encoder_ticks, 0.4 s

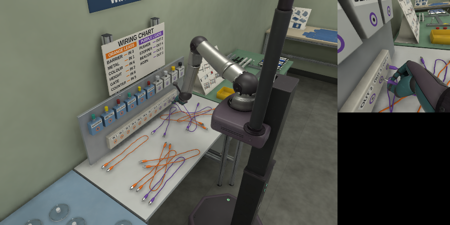R joints 19 76 3 91 34 -37 49, 612 -209 80, 65 13 -75, 3 -99 -14, 2, tips 19 35 124, 16 59 126, 7 45 63, -11 43 56, -22 42 51. Torso joints 932. Base. Camera -253 1022 1055, 49 -66 -58, -80 -59 0
2266,2909,2078,3085,2430,1633,2608,2,19,35,124,16,59,126,7,45,63,-11,43,56,-22,42,51,932,0,0,2048

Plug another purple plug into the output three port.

2265,2909,2078,3085,2431,1632,2608,0,19,48,120,18,46,122,7,45,63,-11,43,55,-22,42,51,932,0,0,2048
